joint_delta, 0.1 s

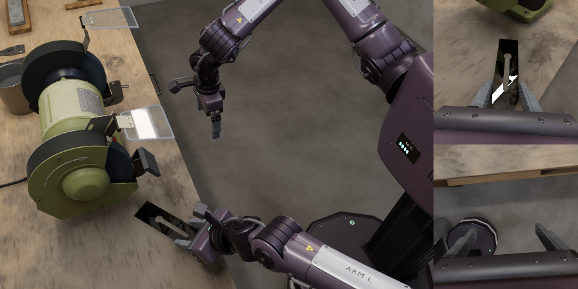R joints -29 131 14 102 -60 29 126, 463 -404 41, 0 0 -100, 0 -100 0, 110. L joints 95 19 -107 84 -29 -5 103, 625 -101 19, 44 -58 -68, -80 -60 0, 50. Torso joints 586. Camera 702 280 796, -23 -60 -77, -93 36 0

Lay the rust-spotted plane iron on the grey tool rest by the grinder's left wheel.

R502501500500499501500500 L508500504563467392599490 T499
